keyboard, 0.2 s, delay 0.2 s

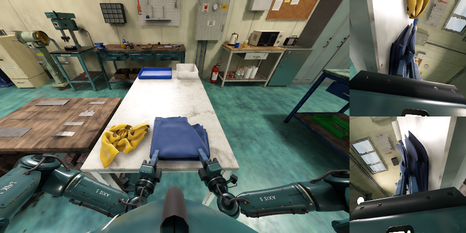R 117 468 301, -24 10 96, 0 99 -11, 8. L -81 469 295, 18 10 98, 0 -99 11, 9. Base. Head 0 40. Camera 517, 0 64 77, 100 0 0

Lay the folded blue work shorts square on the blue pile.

R> x4 L> s1 x4
